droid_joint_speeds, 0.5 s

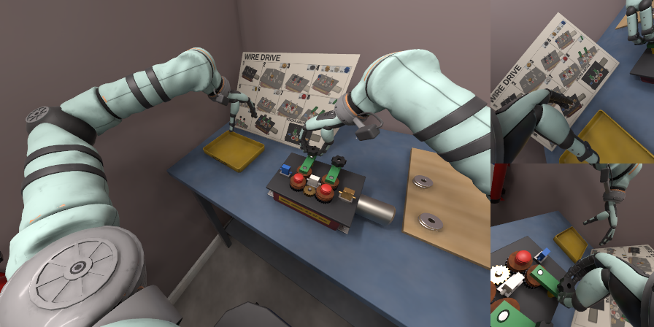R joints 95 19 -44 73 111 -94 12, 539 119 118, 0 0 -100, 11 99 0, 22, tips 13 20 104, 20 55 105, 4 55 105. L joints 83 96 -56 107 111 -72 44, 554 345 142, 0 0 -100, -97 22 0, 81, tips 13 10 103, 20 -89 104, 5 -90 105. Torso joints 159. Base. Camera 192 53 413, 54 47 -70, 55 -83 -13

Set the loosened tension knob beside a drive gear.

[0.05, 0.00, 0.01, -0.03, 0.06, -0.04, 0.00, 0.91, 0.000, 0.000, 0.000, 0.000, 0.000, 0.000, 0.000, 0.000, 0.000, 0.00, 0.00, 0.00, 0.00, 0.00, 0.00, 0.00, 0.00, 0.000, 0.000, 0.000, 0.000, 0.000, 0.000, 0.000, 0.000, 0.000, 0.000, 0.000, 0.000, 0.000]
